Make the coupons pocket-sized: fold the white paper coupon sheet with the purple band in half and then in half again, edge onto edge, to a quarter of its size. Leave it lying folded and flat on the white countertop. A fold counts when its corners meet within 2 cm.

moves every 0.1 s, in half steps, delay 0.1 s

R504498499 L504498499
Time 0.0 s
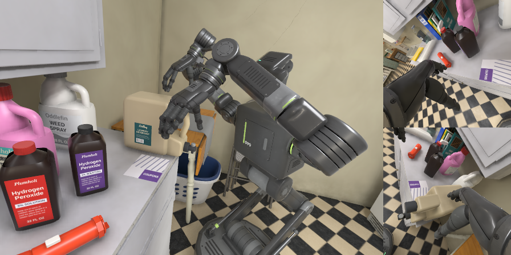C522 R492541453500600500414500449096t515488623i521606624m504606625r487607622l472604602e504531535 L499553375500600500586500552096t515512623i521394624m504394625r487393622l472396602e573538339

R504492500 L504492500
R506482500e487498490 L504482500e506482504
R507468502499500503500e481492486 L505466502499500503500e511466506
R507454502e481480484 L507452502e514452509
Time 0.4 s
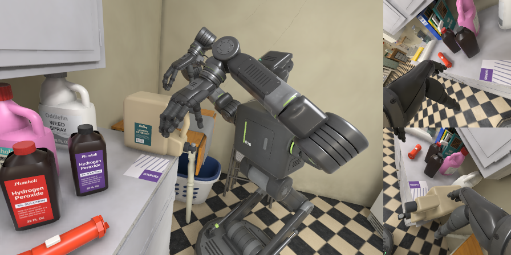C522 R493538454500600500414500449096t515488623i521606624m504606625r487607622l472604602e502530533 L499549375500600500586500552096t515512623i521394624m504394625r487393622l472396602e574534340

R507444502e487470484 L507444502e513448512
R504442500e488466481 L504442500e511446513
R502446499e492464486 L502446499e510448513
R499450498e496462491 L501452497e511450511
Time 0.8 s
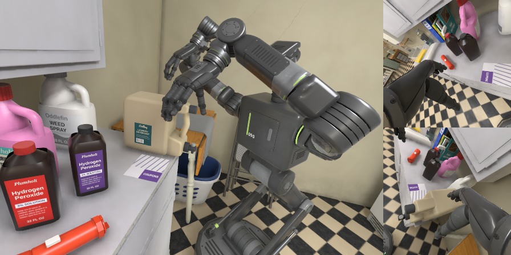C522 R493528454499600499414499449096t515488623i521606624m504606625r487607622l472604602e500524530 L500539376499600500586501552096t515512623i521394624m504394625r487393622l472396602e576524342

R501452497e499462492 L501454497e510452509
R504456499e497466493 L504456499e509454507
R504456499e497466493 L504456499e507454508
R502456499e497464493 L502454499e507454508
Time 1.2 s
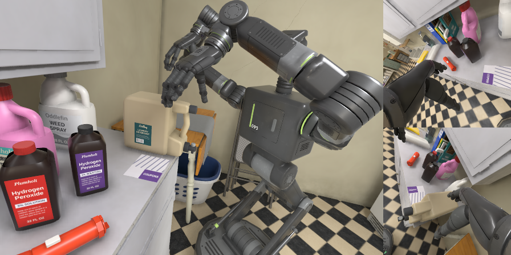C522 R493519454499600499414499449096t515488623i521606624m504606625r487607622l472604602e500517529 L500530375500600500586501552096t515512623i521394624m504394625r487393622l472396602e578515344

R502456499e497464493 L502454499e507452508
R502452499e496462491 L502454499e507450508
R504452499e496462491 L503456497e507452506
R503454497e496464489 L503456497e504454505
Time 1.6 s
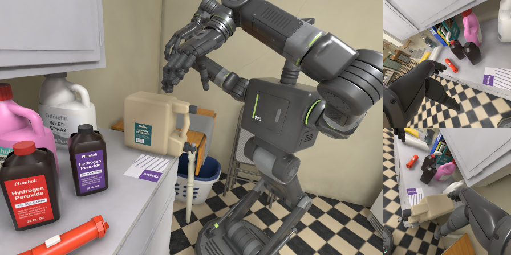C522 R493510454499600499414499449096t515488623i521606624m504606625r487607622l472604602e499509527 L499521375500600499586501552096t515512623i521394624m504394625r487393622l472396602e579505345

R501454497502500499500e492466486 L501454497502500499500e504452505
R501458497e492470486 L502456499e504452505
R501466497e491476488 L502466499e504458500
R502482499500500500500e492490490 L502482499e502476499
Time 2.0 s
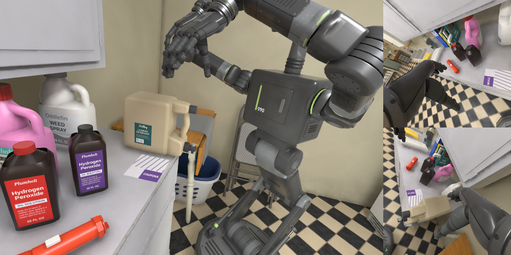C522 R492502454500600500414500449096t515488623i521606624m504606625r487607622l472604602e498504525 L499514375500600500586500552096t515512623i521394624m504394625r487393622l472396602e580496346

Re493500494
hold
hold
hold
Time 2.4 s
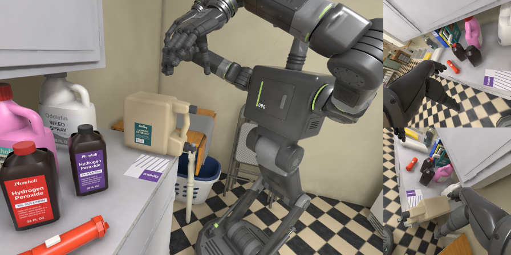C522 R492502454500600500414500449096t515488623i521606624m504606625r487607622l472604602e497504524 L499513375500600500586500552096t515512623i521394624m504394625r487393622l472396602e580495346

hold
R504496499 Li499500500m500507500r500502500
L504498499i497500500m500533494r500520501l501508504
Li495500500m501555473r501551487l503537506
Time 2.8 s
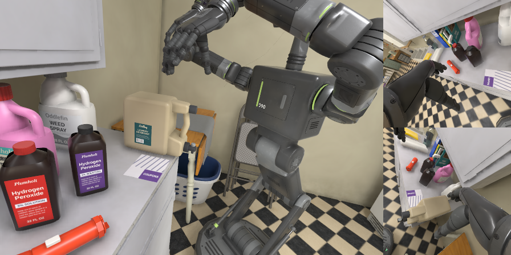C522 R492502454500600500414500449096t515488623i521606624m504606625r487607622l472604602e497504524 L499513375500600500586500552096t515512623i520394624m504407625r487399622l472397603e580495346

Li495500500m502550457r502562457l507561486
Lm502526461r502541448l506552460
Lm501508479l504525456
Lm500502493l501504474
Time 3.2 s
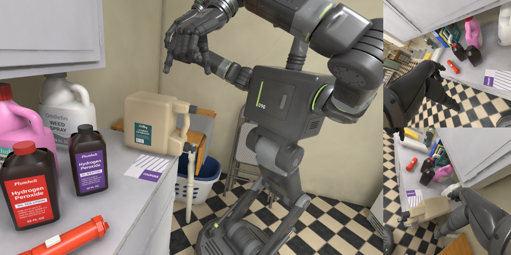C522 R492502454500600500414500449096t515488623i521606624m504606625r487607622l472604602e497504524 L499513375500600500586500552072t515512623i515395624m506456579r490460572l479462571e581495346

Lm500501495
Lm500500496r500500498
R501502491500502500500t500504501i500496501m500496500r500496500l500497502 L501512504499506503500t500496501i500510502r500500497l500499496
R497512471499508498500t500510501i500490501m500490500r500490500l500493504e504484494 L495550515498518507500t500490502
